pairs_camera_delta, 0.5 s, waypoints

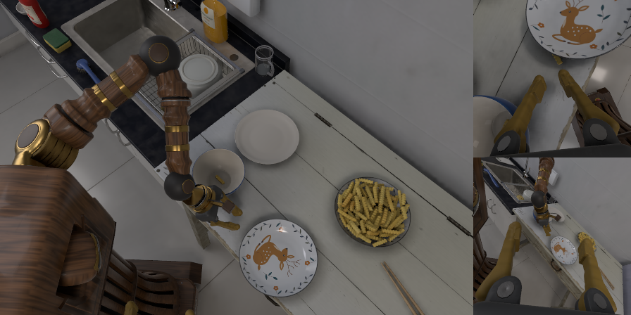R -135 278 673, 22 -68 70, 96 2 -29, 100. L -6 165 1024, 61 48 63, -18 86 -47, 24. Camera 1020, -3 -48 -87

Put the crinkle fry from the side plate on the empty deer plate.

R: position x=+0 y=+0 z=+0 rotation rx=+0.0 ry=+0.0 rz=-0.1 | L: position x=+34 y=+15 z=+2 rotation rx=+0.4 ry=-2.8 rz=-0.6
